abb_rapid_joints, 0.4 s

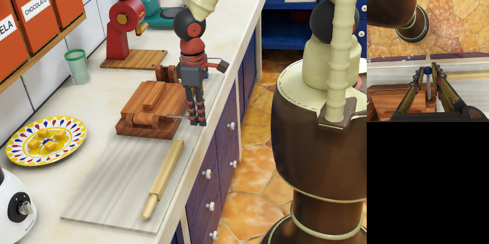R joints -45 -5 35 114 0 35 33, 319 295 91, 0 0 -100, -20 98 0, 22. Torso joints 255. Camera -206 1177 800, 45 -68 -58, -87 -48 -11
MoveAbsJ [-45.3,-4.6,35.1,113.6,0.3,35.4,33.4], vmax, fine, tool0;
g_MoveTo 22.1;
Set_torso [255.0];

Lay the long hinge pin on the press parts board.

MoveAbsJ [-41.7,-7.9,34.0,116.1,0.2,37.6,29.8], vmax, fine, tool0;
g_MoveTo 0.0;
